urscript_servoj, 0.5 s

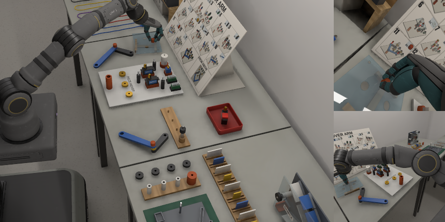R joints -25 55 33 46 -57 61 56, 585 352 30, 0 0 -100, 100 3 0, 7, tips 13 28 104, 17 46 105, 3 48 105. Torso joints 347. Camera 353 -1159 1134, 14 69 -71, 99 -16 4
servoj([-0.4337, 0.9554, 0.5826, 0.8006, -0.9925, 1.0696, 0.9725])
rq_move(234)
set_thumb([0.013, 0.028, 0.104])
set_index([0.017, 0.046, 0.105])
set_middle([0.003, 0.048, 0.105])
set_torso([0.347])

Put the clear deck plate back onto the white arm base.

servoj([-0.4384, 0.9522, 0.5873, 0.7745, -0.9849, 1.0913, 0.9527])
rq_move(255)
set_thumb([0.014, 0.042, 0.100])
set_index([0.017, 0.037, 0.102])
set_middle([0.004, 0.043, 0.103])
